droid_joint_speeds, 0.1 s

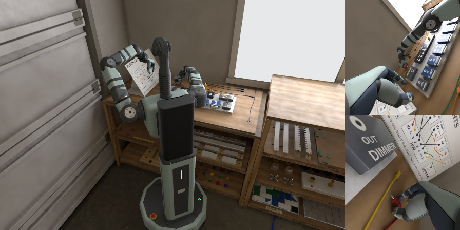R joints 94 21 10 24 -19 -39 -48, 721 -340 25, 12 -17 -98, 80 60 0, 11, tips 13 23 104, 13 56 105, 5 36 63, -8 34 56. L joints 142 15 67 88 42 -35 -52, 483 -39 309, -1 0 -100, -54 84 0, 13, tips 13 -21 104, 13 -57 105, 5 -37 62, -9 -34 55. Torso joints 643. Base. Camera -982 333 996, 77 -27 -58, -35 -93 -3

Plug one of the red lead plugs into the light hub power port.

[0.00, 0.00, 0.00, 0.00, 0.00, 0.00, 0.00, 0.87, 0.001, 0.017, -0.005, 0.000, 0.000, 0.000, 0.000, 0.000, 0.000, 0.000, 0.000, 0.000, 0.00, 0.00, 0.00, 0.00, 0.00, 0.00, 0.00, 0.83, 0.000, 0.000, 0.000, 0.000, 0.000, 0.000, 0.000, 0.000, 0.000, 0.000, 0.000, 0.000, 0.000, 0.000, 0.000, 0.00]
